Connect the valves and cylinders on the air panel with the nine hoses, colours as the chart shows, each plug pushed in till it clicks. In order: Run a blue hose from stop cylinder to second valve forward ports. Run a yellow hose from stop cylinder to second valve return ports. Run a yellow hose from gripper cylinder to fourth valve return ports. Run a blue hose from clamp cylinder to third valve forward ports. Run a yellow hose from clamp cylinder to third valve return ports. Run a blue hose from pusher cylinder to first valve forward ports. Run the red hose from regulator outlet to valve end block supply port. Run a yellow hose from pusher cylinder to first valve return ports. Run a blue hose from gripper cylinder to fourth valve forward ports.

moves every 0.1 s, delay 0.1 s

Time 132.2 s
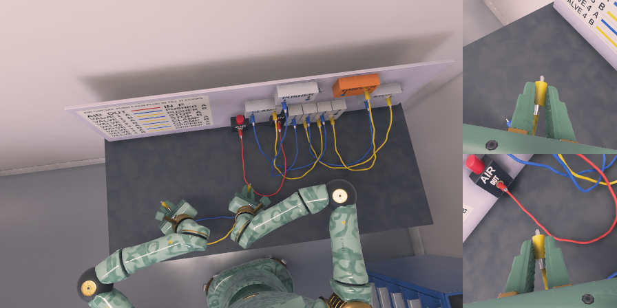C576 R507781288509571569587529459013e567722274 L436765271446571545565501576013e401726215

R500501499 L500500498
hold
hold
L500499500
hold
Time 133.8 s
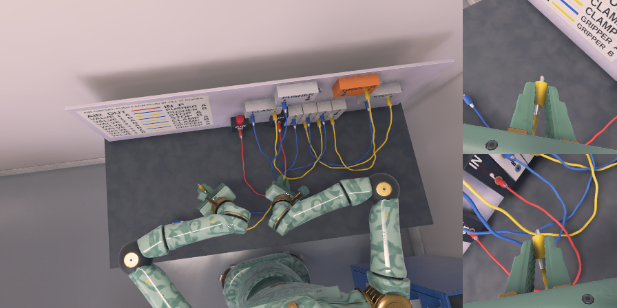C576 R543781298515571568583529451013e597722279 L471765287451571550572501570013e427726232

B504448474
B504455477
B503465483
B502479490
hold
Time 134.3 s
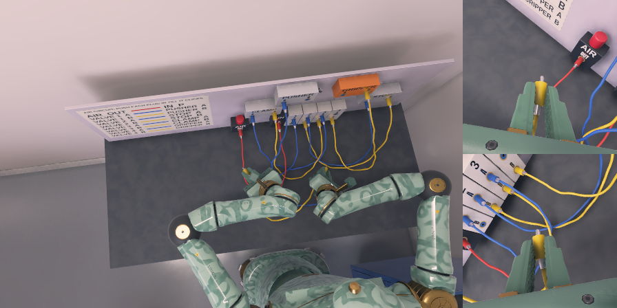C576 R578782304521572567578529445013e633722281 L505765300454571554577502564013e459726250

hold
hold
hold
hold
hold
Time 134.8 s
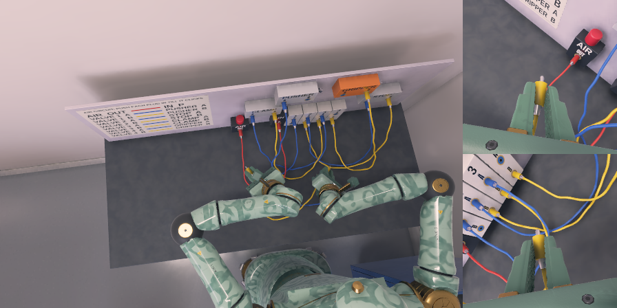C576 R579781304521572567578529445013e635722281 L506765300455571554577501563013e461726251

hold
hold
hold
hold
hold
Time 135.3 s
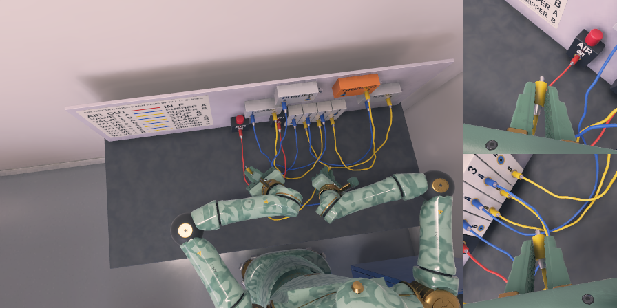C576 R579781304521572567578529445013e635722281 L506765300455571554577501563013e461726251

hold
R499500503500499501500 L504498502500501500500
R496502508501496501500 L510495507500503500500
R491507520502491503500 L522489517500507500500
R486510531503487505500 L533484526501511500500
R485511536504484506500 L540481531501513499500
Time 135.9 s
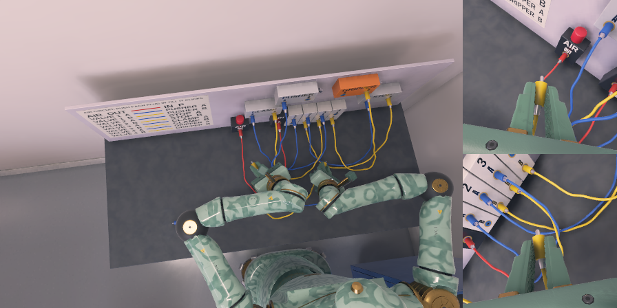C576 R576784311513571569582531452013e638727281 L513762305459571557582502557013e465726254

R485510537504482507500 L543478532501514499500e533512517
R483508539505482507500 L544477532501514499500e535512516
R482507540505482507500 L544478533502514499500e537511514
R481510536504481507500 L542480534502514499500
R481516530504481506500 L542481535502514500500
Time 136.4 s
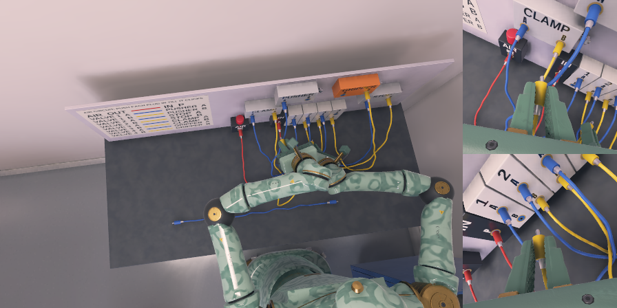C576 R566790334479566573589544485013e646740278 L538750325477572566594500533013e487732263

R482526522503482505500 L541483537502514500500
R483533516502483505500 L538486539502512499500
R483533518501487504500 L528493539502510499500
R484528521501491502500 L517500537502507500500
R488518517 L506504527502504500500
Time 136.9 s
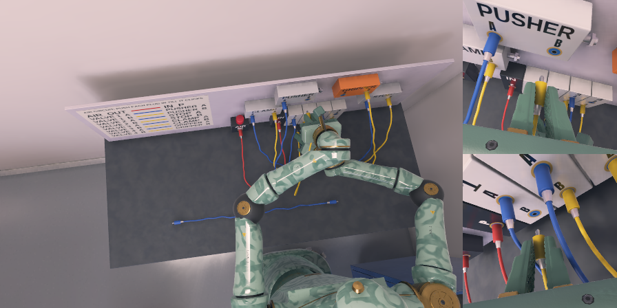C576 R558805345458562567586550509013e643747278 L555745344489572569599501515013e504730266

R493508510 L501503514
R497502504 L500501504
hold
hold
L499499500
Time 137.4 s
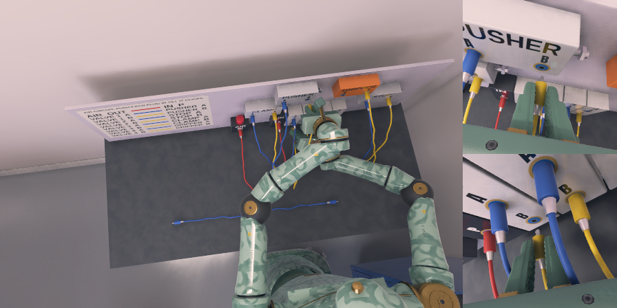C576 R555809349456561566586550511013e637749278 L556746350491570570599500513013e509729266

hold
hold
hold
R501499500 L501499500
hold
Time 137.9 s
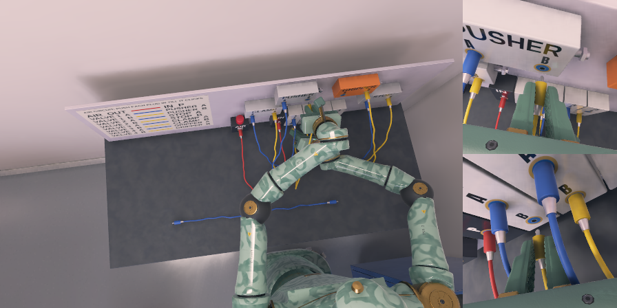C576 R555809349456561566586550511013e637749278 L556746350490570570599500513013e509729266

hold
hold
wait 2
R499499501 L499499500
R498499503499499500500 L498498501
R498499504 L498498502
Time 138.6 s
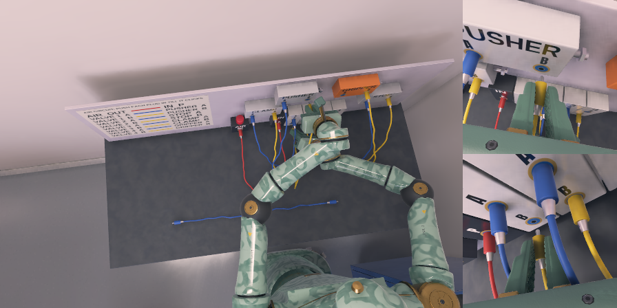C576 R555808350456561566586550511013e637749279 L556746350490570570599500513013e509729266

R498499504 L498499503
R498499504 L499499504
R499499505 L499499504
R499499505 L499499504
R499499505 L499499505
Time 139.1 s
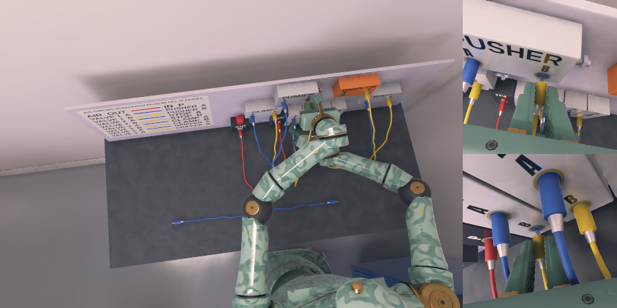C576 R555808352455562565586550511013e635748279 L555746352491571570599500513013e511729265

R499500507 L499499507500500500500
R499500508 L498499508
R499500509 L498499509
R498500510 L498499510
R498500511 L498500511
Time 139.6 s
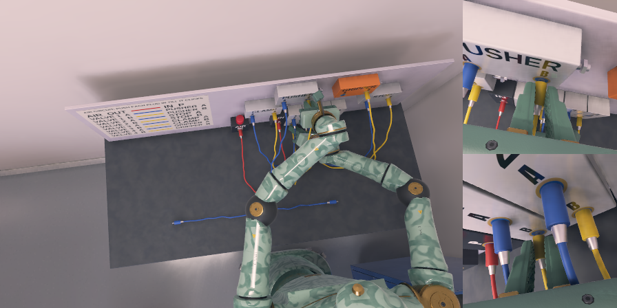C576 R554808354455562564586550511013e633747279 L555746353491572569599500513013e513727265

R499501509 L499499507
R499500503 L499499503
R500500501 L500499501
R500500498 L500499499
R500500498 L500499498
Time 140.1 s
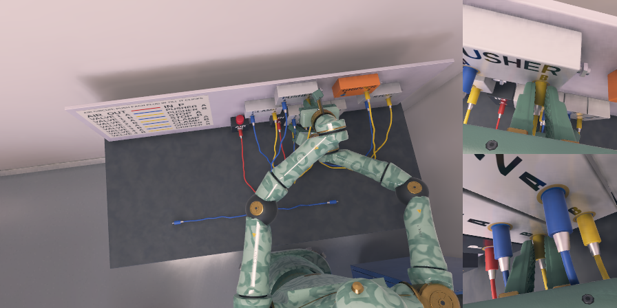C576 R554808355455562565586550511013e632747279 L555746354491572569599500513013e513727265

hold
hold
R500500498500500500514 L500499498500500500514
hold
hold
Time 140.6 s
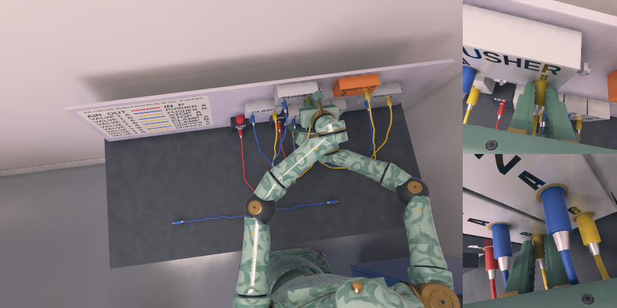C576 R554808355455561565586550512018e633748279 L555746354491571570599500513021e512728265

hold
R501497498 L500498498
R504493494 L501493494
R508487487500500501503 L499488486500499500503
R514478475499502502500 L493486472500496500500
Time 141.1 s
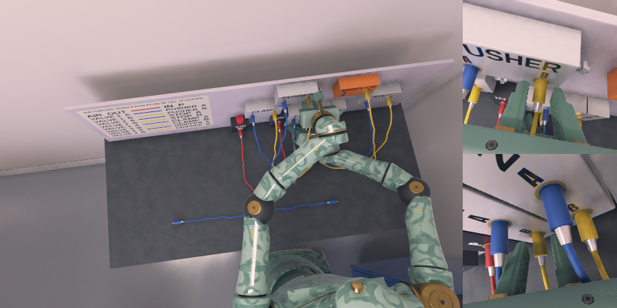C576 R555808353456562565586550511027e635747279 L555745353491571570599500513027e511728265

R518471467497504503500e536485496 L484489462500492500500
R517471465496506504500 L472499459500488500500
R514477466495507504500 L463510460499485500500e464509496
R513483468495509503500 L459518462499483500500e464506495
R514488469496511501500 L459520463499483500500
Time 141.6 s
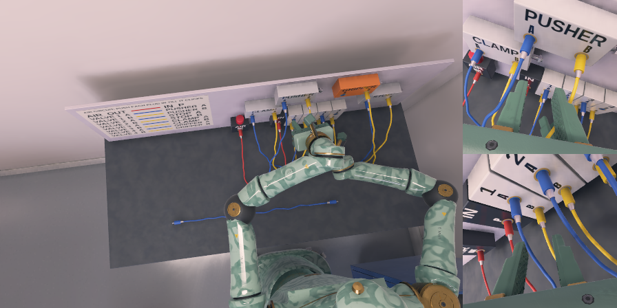C576 R563795337457563565583555501030e652741276 L543743334480570568596499529030e496731265

R516493470497512498500 L459522463498483501500
R516497471497513496500 L459524464498483501500e464480488
R517501472497514493500 L458526466499483500500e465477486
R518504472497515491500 L458527466499483500500e469481485
R517507472496516491500 L459527467498484500500e474480485
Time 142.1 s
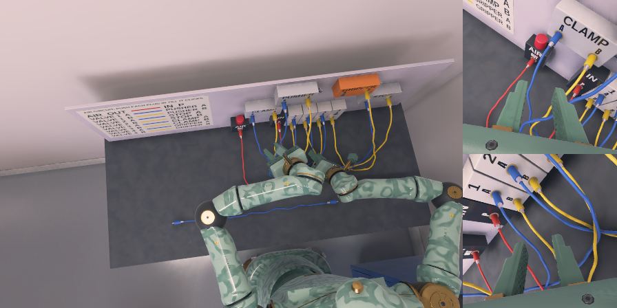C576 R572792319479568570583550476030e654740276 L519757314458570558581499559030e472725258

R516508473496516491500 L459527467498484500500
R515508473496517490500 L459528466499483500500
R512508473495517490500e471493509 L459528467499483500500
R509509474495517491500 L460529467499483500500
R507509475495518491500 L460529467499483500500
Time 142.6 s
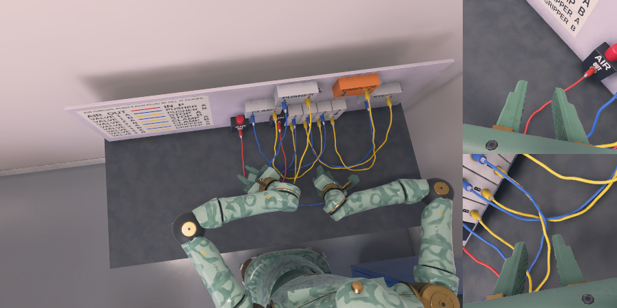C576 R579795305507574567580536451030e645740279 L499770298445570545562499578030e462721251

R505509475495518491500 L461529468499483500500
R504508475495517491500 L462528468499484500500
R503508476495518491500 L462528468499484500500e480513481
R502507476495518491500 L462527468499484500500e480514479
R502506476494518492500 L461525468500484500500e478512475
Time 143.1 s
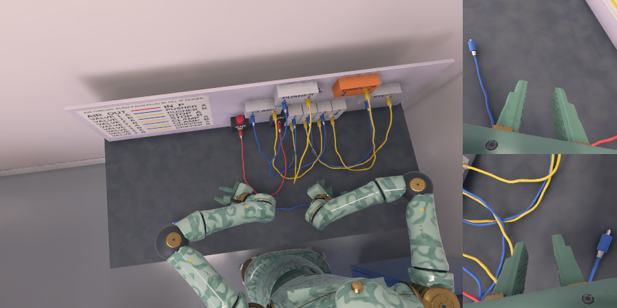C576 R582800292538576553564520426030e625732282 L478786281434571526536500593030e450725241

R503505477494518492500 L462523468500484500500e480512474
R504505477495518492500 L462522468500484500500e481512472
R503506479495517493500 L463523469500485501500e483512472
R502511482495515495500 L469526473499487500500e486517474
R502516485496511496500 L476526479499490500500e491516481
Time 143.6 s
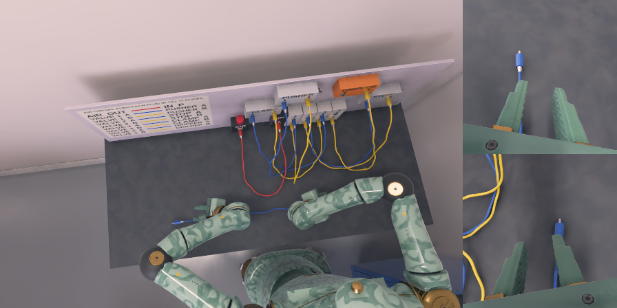C576 R583803280563572529537505407030e609727280 L456800264430571505507500600030e439732227

R502514492498506498500 L486519489500494500500e496512490
R501510497 L496511496
R501505499500501500500 L500505498
R500501499
hold
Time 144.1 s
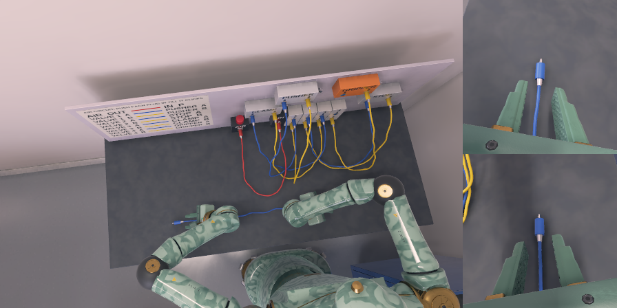C576 R584809276568571519527500404030e606732279 L449809258430571498497500600030e436738221

hold
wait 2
L501500500
hold
hold
R512507504500500500496 L487507499500500501496
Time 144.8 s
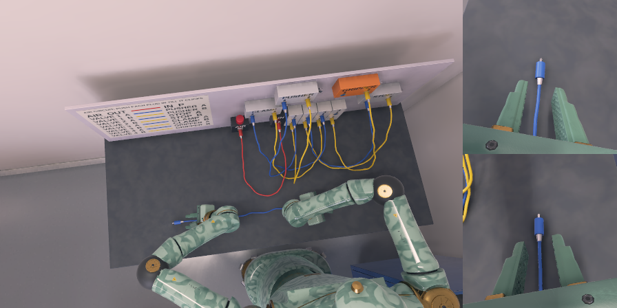C576 R584810276568571519527500404030e605732279 L449810259430571498497500600030e436738221

R523515507500501500500 L475514499500501501500
R525520508500502500500 L473519499
R521520507 L477519499501501500500
R513516504 L486516499
R505511500 L495510499
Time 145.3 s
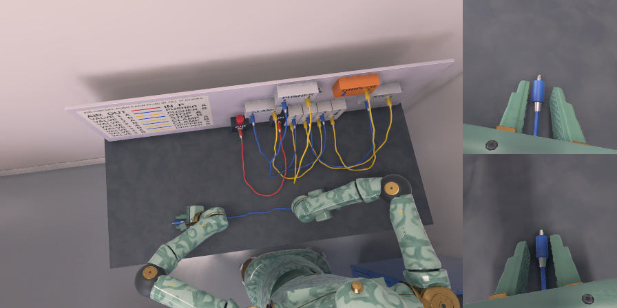C576 R594818279569571517525500403026e614738280 L438818258429570498498500600026e434741215

R501505499 L500505499
hold
hold
R500500500500500500490 L500499500500501500490
R500500500500500500474 L500499500500501500475
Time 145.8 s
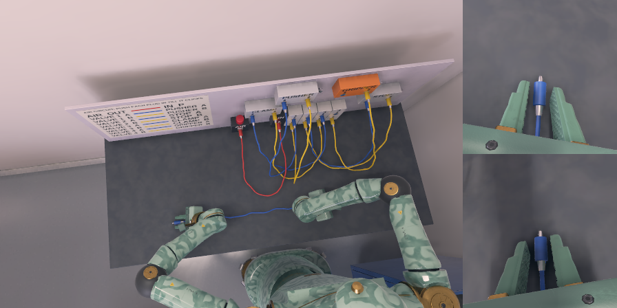C576 R595820279569570518525500403016e615740280 L437820258429570499499500600016e434742215

R500499499
R500498499 L501497500
R499489499e502494501 L502489500
R497480499 L505479501
R495476502500496500500 L516469507502504498500
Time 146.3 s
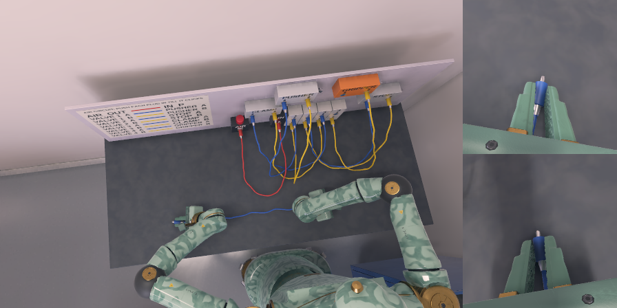C576 R594817279568571518525500403013e615739280 L438817258429570500499500600013e434741215

R494475505499491500500 L528462515505508497500
R494478507499489500500 L534461520507511497500
R494482509500488500500 L537463522507512497500
R494484510500487499500 L540466523507513496500
R494484511500487500500 L542468525507513496500
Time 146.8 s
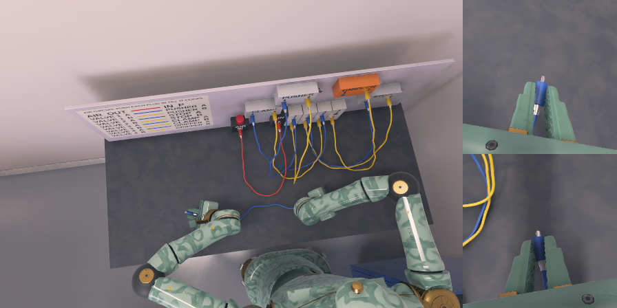C576 R590804284563571531545499411013e615728281 L457795269436574523520487597013e435734218

R496484512500487500500 L543471525507513496500e509485523
R497485514500487500500e513497501 L544472526508513495500e512486524
R498485515500487500500e514500501 L545474527508513495500
R499485516500486500500 L546475528507513495500
R500485517500486500500 L547476528507513495500
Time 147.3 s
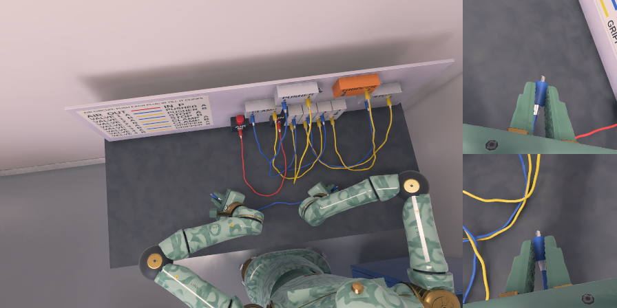C576 R589797291555571544564498423013e621726281 L479782282449574545539473588013e440729229

R499486517500487500500 L547478527507513495500
R498487519501487500500 L547478527507513495500
R497488521501487500500 L547477527507513494500
R496489522500487500500 L547476527508513494500
R495490523500487500500e522521498 L547476527508513495500
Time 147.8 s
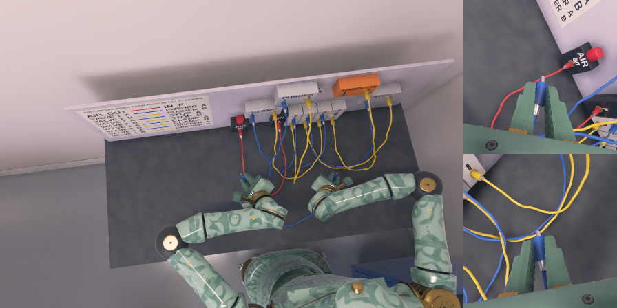C576 R588790301542571556581498441013e631728281 L505769297470571563555459573013e451725243

R495491526501487501500e521525497 L546476526507513495500
R495492528501487501500e519524496 L547475526507513494500
R494493529501487501500 L547474526507513494500
R493494530501486501500 L547473526507513494500
R495496530501486501500 L547476526507513494500
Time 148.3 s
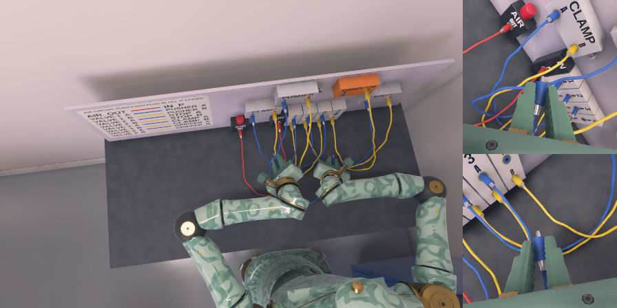C576 R585786316527572564593498463013e641740280 L531755311493564576565445552013e464725253

R498498530501486501500 L548479528507513493500
R502501530500486501500 L548482530507513493500
R506503529500486501500 L548485531506513493500
R511505528501486501500 L547489533506513492500
R515508527502486501500 L546493534506513492500
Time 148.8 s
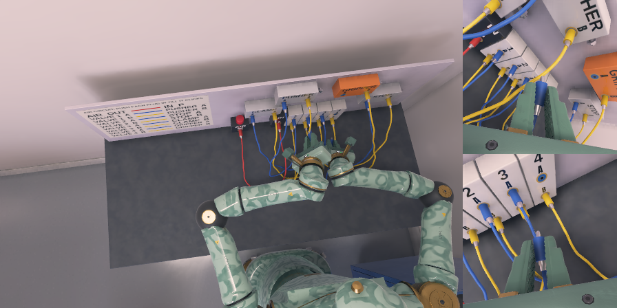C576 R587786333510572569599498488013e649745276 L558746327519555581568433530013e478728260

R518510527501486502500 L544497536506513492500
R518512527501487502500 L541500537505512493500
R514514529501489501500 L536503538504510494500
R509514530501492501500 L530505537503507495500
R504512524501495501500 L518505529502504497500
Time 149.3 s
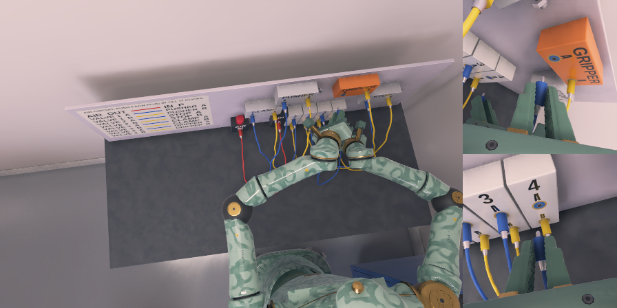C576 R596793351492571570599499512013e660748272 L583745349544545578562422510013e500733265

R500509515 L508504519
R498504507 L501503509501500499500
hold
hold
hold
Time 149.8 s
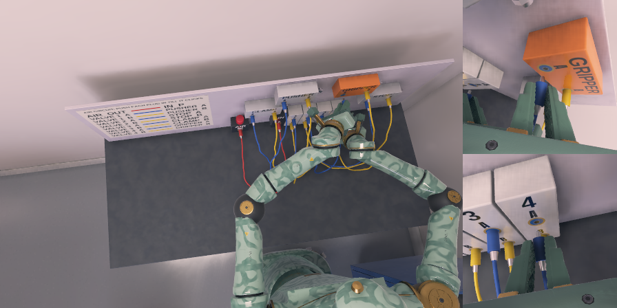C576 R596796355491571570599500513013e658749272 L585747354546543578561421508013e505734265

hold
hold
R500499499
hold
hold
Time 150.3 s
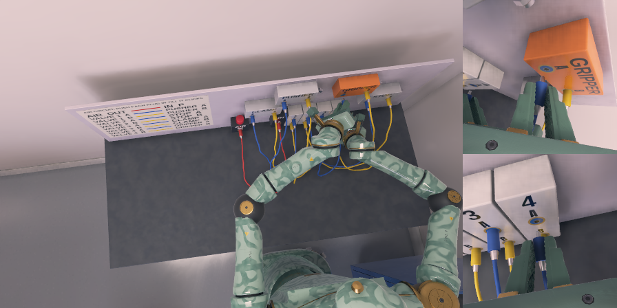C576 R596796355491571570599500513013e658749272 L585747354545544578561421508013e505734265

hold
hold
hold
hold
hold
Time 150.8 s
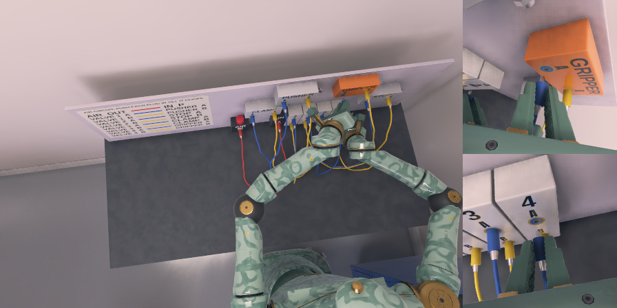C576 R596796355491571570599500513013e658749272 L585747354545544578561421508013e505734265

hold
hold
hold
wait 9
R500499500 L499499500
R500499502 L499498501
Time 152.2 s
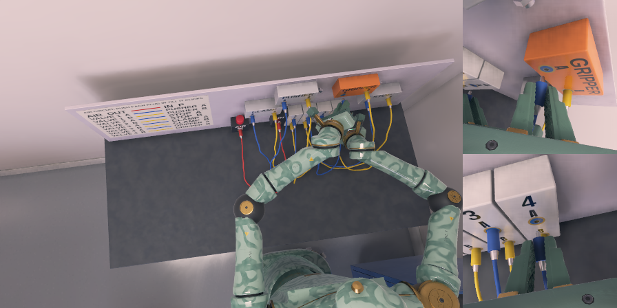C576 R596796355491571570599500513013e658749272 L585747354545544578561421508013e505734265

R500498504 L500497502
R500497505 L501496502500501500500
R499498504 L500497503
R499499504 L499498504
R499499505 L499499505
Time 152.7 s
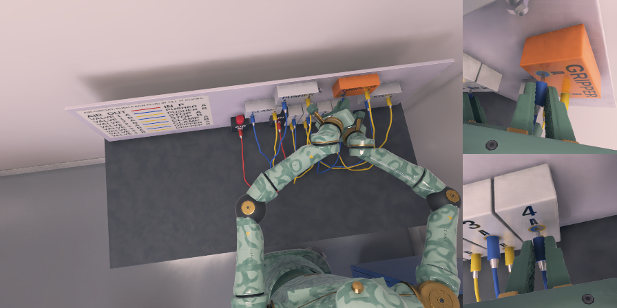C576 R596795358491571570599500513013e656748273 L585746356546544577561421508013e506733266

R500499505 L499499505
R499499506 L499498506
R499499507500500500500 L499499508
R499499509 L499499509
R499499510 L499499510
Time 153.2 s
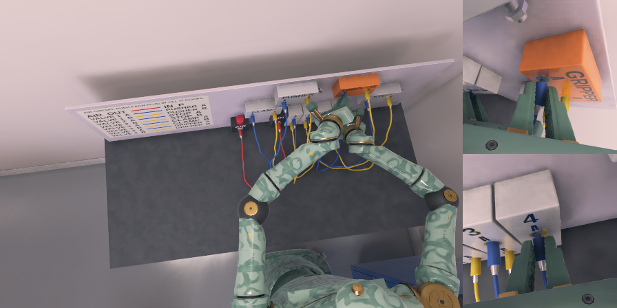C576 R596795359491572569599500513013e655748274 L584746357546545577562422508013e508733265

R499499511 L498499512
L499499510
R500499504 L499499504
R500499501 L499499501
R500499499 L500499499
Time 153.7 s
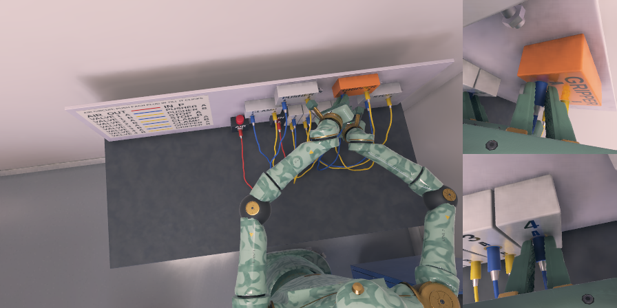C576 R596795360491572569599500514013e654748274 L584746359546544577562422508013e509732265

R501499498 L500499498
hold
R500499498 L499499498
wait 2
R500499498500500500514 L499499498500499500514
hold
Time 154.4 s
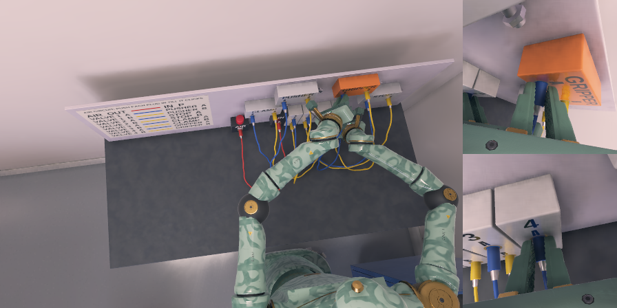C576 R596795360491571570599500514013e655748274 L584746359546543577561421508013e508733266

L500498498500500500500
L500499499
R500498498 L499498497
R501492492 L496495492
R503487483501501499509 L491489482500500500509
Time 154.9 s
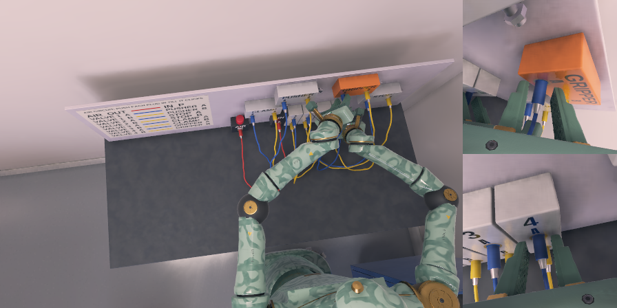C576 R596795360491571570599500514027e655748274 L584746358546544577561421508027e507733266

R506486471503503497500 L484482469e464492497
R508488461505505494500 L479478461
R508491455507506492500 L479478459499501501500
R505488456506505493500 L481481462
R500473462502502497500 L483483468
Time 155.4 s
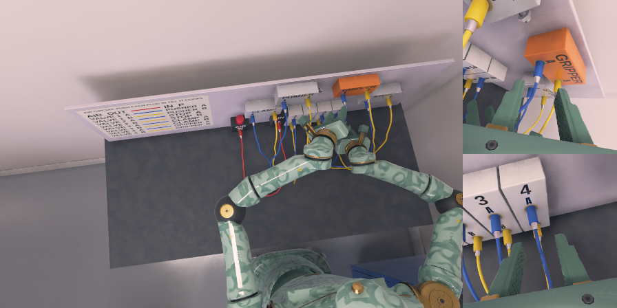C576 R599789343500566575599492507036e663747270 L575737342546544577561421508036e489729264

R495459468498499501500e507479501 L484486473
R493452473496498503500 L486488476
R492450476495498503500 L486489478
R493449477495497504500 L486490478
R494448478496496504534 L484489476500500500534
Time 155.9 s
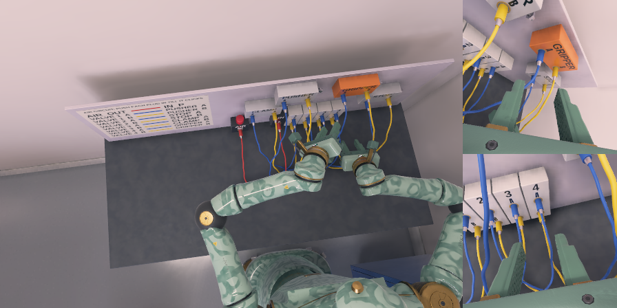C576 R596768326498567574599493508036e667737270 L566729327546544577562422508036e477725260

R497448480496496504500 L482487473
R497448483497497503500 L481487471
R496450486 L481487472
R495458490 L483489477
R496471493499500500500 L489493485
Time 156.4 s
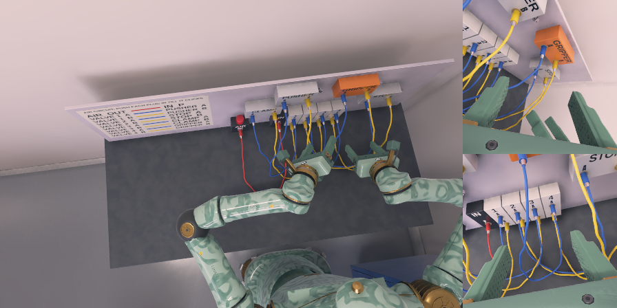C576 R594740316490570570599500514070e668721269 L556723313546543578561421507070e465721253

R498484497 L495496492
R499494499
hold
hold
hold
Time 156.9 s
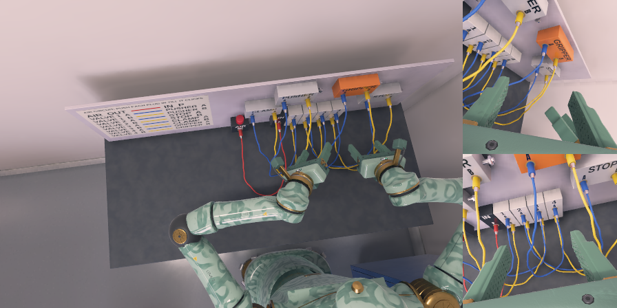C576 R592732314490571570599500514070e666715269 L553721309546544577562422508070e461719250

hold
hold
hold
hold
hold
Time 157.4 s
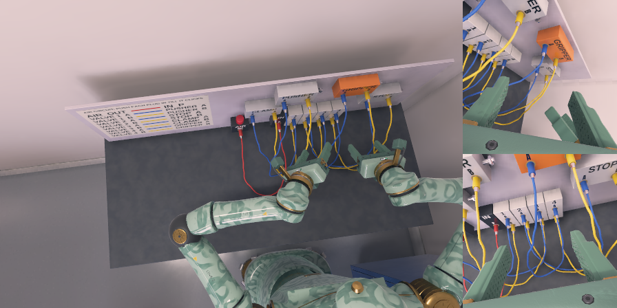C576 R592732314490571570599500514070e666715269 L553721309546544577562422508070e461719250

hold
hold
hold
hold
hold
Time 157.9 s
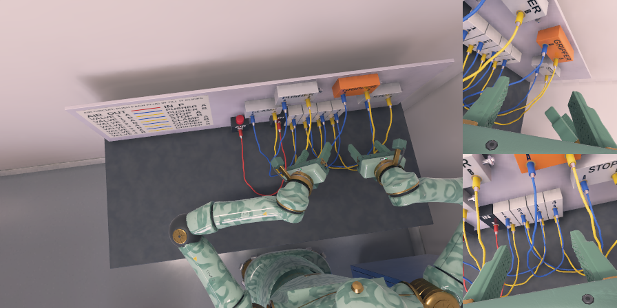C576 R592732314490571570599500514070e666715269 L553721309546544577562422508070e461719250

done
